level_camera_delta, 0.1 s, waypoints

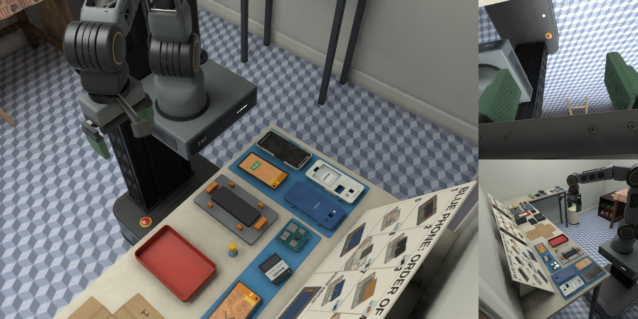R -215 567 522, 0 100 0, -66 0 -76, 94. Camera 851, -1 78 63, 100 1 0

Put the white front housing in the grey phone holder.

R511517507
